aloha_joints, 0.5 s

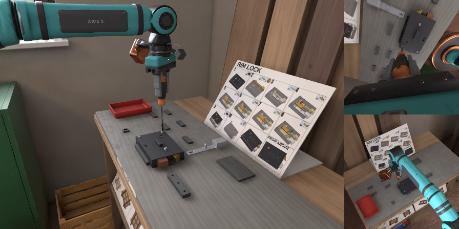R joints -3 9 82 0 88 -123, 751 34 210, 1 -1 -100, -81 -58 0, 33. Camera 464 -708 478, 37 84 -41, 92 -40 0
[-0.052, 0.158, 1.429, -0.006, 1.544, -2.141, 0.30]

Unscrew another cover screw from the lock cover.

[-0.052, 0.166, 1.428, 0.004, 1.545, -2.821, 0.21]
